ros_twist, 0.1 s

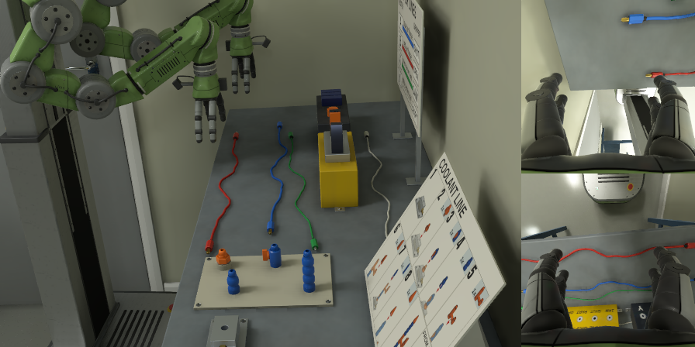R 388 -47 986, 0 0 -100, 0 100 0, 126, tips 18 -74 147, 18 74 147, -18 74 147, -18 -74 147. L 424 330 986, 0 0 -100, 0 -100 0, 126, tips 18 74 147, 18 -74 147, -18 -74 147, -18 74 147. Base. Camera 775 -1699 1649, -14 89 -43, 99 12 -8

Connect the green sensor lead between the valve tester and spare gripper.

right_twist: {linear: {x: 0.000, y: 0.000, z: 0.000}, angular: {x: 0.00, y: 0.00, z: 0.00}}
right_gripper: {position: 0.126}
right_thumb: {thumb_x: 0.000, thumb_y: 0.000, thumb_z: 0.000}
right_index: {index_x: 0.000, index_y: 0.000, index_z: 0.000}
right_middle: {middle_x: 0.000, middle_y: 0.000, middle_z: 0.000}
right_ring: {ring_x: 0.000, ring_y: 0.000, ring_z: 0.000}
left_twist: {linear: {x: 0.000, y: 0.000, z: 0.000}, angular: {x: 0.00, y: 0.00, z: 0.00}}
left_gripper: {position: 0.126}
left_thumb: {thumb_x: 0.000, thumb_y: 0.000, thumb_z: 0.000}
left_index: {index_x: 0.000, index_y: 0.000, index_z: 0.000}
left_middle: {middle_x: 0.000, middle_y: 0.000, middle_z: 0.000}
left_ring: {ring_x: 0.000, ring_y: 0.000, ring_z: 0.000}
cmd_vel: {linear: {x: 0.166, y: 0.024}, angular: {z: 0.18}}
